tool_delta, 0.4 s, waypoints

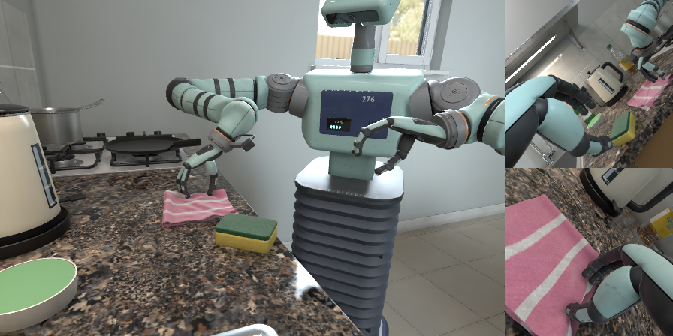R -119 250 652, -2 100 -1, -95 -3 -31, 39, tips 13 14 104, 18 65 105, 4 65 105. L 206 126 503, -64 77 0, 77 64 1, 41, tips 12 -13 104, 18 -66 105, 3 -67 105. Camera 266, 1 28 96, 100 -2 0

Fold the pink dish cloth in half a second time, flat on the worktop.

R499500491500500500499t500499500i500499500m500500500 L488502482490497498504t500502500i500498500m500498500
